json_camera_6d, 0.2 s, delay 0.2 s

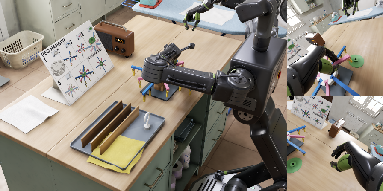R 263 -380 2078, -13 91 40, -92 -26 29, 15, tips 15 31 125, 24 62 125, 6 62 125, -10 41 66, -21 39 59. L 151 -153 1908, 20 63 75, 32 68 -65, 6, tips 16 -37 124, 23 -58 125, 8 -58 125, -10 -43 56, -22 -42 51. Base. Camera 1162, 0 -80 -60
{"right": {"position": [0.263, -0.380, 2.078], "rotation": [-0.369, 0.330, -0.869, -0.920, -0.261, 0.291], "gripper": 0.015, "thumb": [0.015, 0.031, 0.125], "index": [0.024, 0.062, 0.125], "middle": [0.006, 0.062, 0.125], "ring": [-0.010, 0.041, 0.066], "little": [-0.021, 0.039, 0.059]}, "left": {"position": [0.151, -0.153, 1.908], "rotation": [0.926, -0.371, 0.066, 0.321, 0.685, -0.654], "gripper": 0.006, "thumb": [0.016, -0.037, 0.124], "index": [0.023, -0.058, 0.125], "middle": [0.008, -0.058, 0.125], "ring": [-0.010, -0.043, 0.056], "little": [-0.022, -0.042, 0.051]}, "base": [0.000, 0.000, 0.000]}

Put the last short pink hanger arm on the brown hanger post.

{"right": {"position": [0.264, -0.380, 2.079], "rotation": [-0.369, 0.330, -0.869, -0.920, -0.261, 0.292], "gripper": 0.016, "thumb": [0.015, 0.031, 0.125], "index": [0.024, 0.062, 0.125], "middle": [0.006, 0.062, 0.125], "ring": [-0.010, 0.041, 0.066], "little": [-0.021, 0.039, 0.059]}, "left": {"position": [0.151, -0.149, 1.912], "rotation": [0.928, -0.365, 0.068, 0.318, 0.688, -0.652], "gripper": 0.000, "thumb": [0.019, -0.064, 0.112], "index": [0.021, -0.044, 0.120], "middle": [0.006, -0.043, 0.117], "ring": [-0.011, -0.042, 0.056], "little": [-0.022, -0.042, 0.051]}, "base": [0.000, 0.000, 0.000]}
